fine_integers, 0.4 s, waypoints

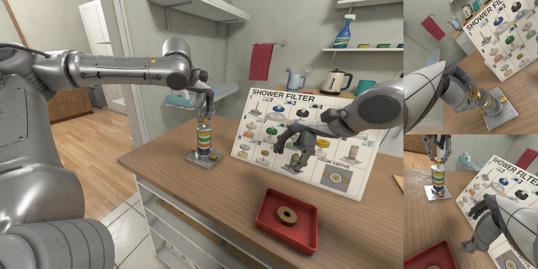R 581 68 1004, -16 20 -97, 76 64 1, 68, tips 12 9 134, 26 92 136, 7 93 136, -11 43 71. L 581 365 1063, 0 0 -100, -100 0 0, 23, tips 15 -28 134, 26 -67 136, 7 -67 136, -11 -47 60. Head 35 28. Camera 129 55 1282, 72 51 -47, 58 -81 0
58068,6752,100432,-12226,-26334,-1666,6761,1175,881,13387,2573,9230,13583,719,9294,13554,-1058,4329,7131,58058,36492,106334,22194,-22209,7,2308,1484,-2780,13394,2581,-6704,13586,653,-6712,13582,-1090,-4708,6030,6192,4870

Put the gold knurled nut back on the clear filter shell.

58057,6810,100406,-12291,-26308,-1636,6759,1145,904,13385,2573,9270,13582,715,9225,13554,-1059,4361,7060,57970,36242,106040,22229,-22282,92,827,1668,-4786,12800,2372,-5619,13164,667,-5741,13102,-1089,-4716,6032,6164,4874
